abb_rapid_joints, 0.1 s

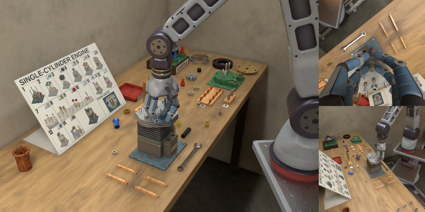R joints 17 14 122 0 44 -41, 700 -123 187, 0 0 -100, 91 41 0, 10, tips 19 -13 146, 18 13 146, -18 15 146, -18 -14 147. Torso joints 399. Base. Camera 752 757 761, -4 -85 -52, -100 5 0
MoveAbsJ [16.5,14.0,122.0,-0.2,43.9,-40.7], vmax, fine, tool0;
g_MoveTo 10.0;
Set_thumb [18.5,-13.0,146.4];
Set_index [18.4,13.0,146.3];
Set_middle [-18.4,14.6,146.2];
Set_ring [-18.4,-14.3,146.6];
Set_torso [398.9];
Set_base [0.0,0.0,0.0];

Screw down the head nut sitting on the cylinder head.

MoveAbsJ [16.1,14.5,121.2,0.0,44.0,-21.2], vmax, fine, tool0;
g_MoveTo 2.9;
Set_thumb [18.5,-6.0,142.9];
Set_index [18.4,2.0,141.3];
Set_middle [-18.4,3.7,142.2];
Set_ring [-18.4,-2.8,141.6];
